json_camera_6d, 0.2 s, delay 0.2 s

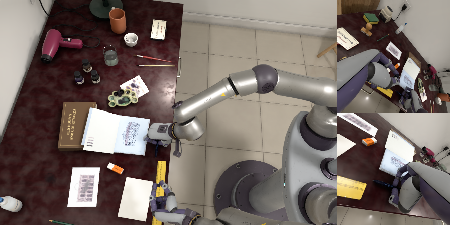R -49 127 1198, -6 45 89, -94 -33 10, 0, tips 17 39 114, 24 58 113, 6 33 83, -11 29 73. L -31 243 942, -25 -70 68, 84 -50 -21, 0, tips 17 -39 137, 23 -62 138, 5 -33 85, -11 -29 74. Camera 1121, 7 -45 -89
{"right": {"position": [-0.049, 0.127, 1.198], "rotation": [-0.340, 0.830, -0.443, -0.939, -0.329, 0.103], "gripper": 0.000, "thumb": [0.017, 0.039, 0.114], "index": [0.024, 0.058, 0.113], "middle": [0.006, 0.033, 0.083], "ring": [-0.011, 0.029, 0.073]}, "left": {"position": [-0.031, 0.243, 0.942], "rotation": [-0.486, -0.514, -0.707, 0.839, -0.502, -0.211], "gripper": 0.000, "thumb": [0.017, -0.039, 0.137], "index": [0.023, -0.062, 0.138], "middle": [0.005, -0.033, 0.085], "ring": [-0.011, -0.029, 0.074]}}

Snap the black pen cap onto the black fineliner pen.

{"right": {"position": [-0.048, 0.119, 1.181], "rotation": [-0.340, 0.829, -0.443, -0.938, -0.330, 0.103], "gripper": 0.000, "thumb": [0.018, 0.052, 0.105], "index": [0.023, 0.047, 0.106], "middle": [0.005, 0.032, 0.079], "ring": [-0.011, 0.028, 0.071]}, "left": {"position": [-0.031, 0.243, 0.942], "rotation": [-0.486, -0.514, -0.707, 0.839, -0.502, -0.211], "gripper": 0.000, "thumb": [0.018, -0.046, 0.136], "index": [0.023, -0.056, 0.136], "middle": [0.005, -0.033, 0.085], "ring": [-0.011, -0.029, 0.073]}}
